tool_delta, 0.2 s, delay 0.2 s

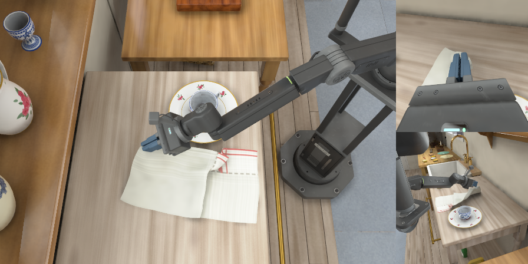R -150 897 356, -84 49 -22, -30 -8 95, 2. Camera 1039, -2 92 40, 100 2 0

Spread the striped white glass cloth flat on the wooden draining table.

R527490489504509494501
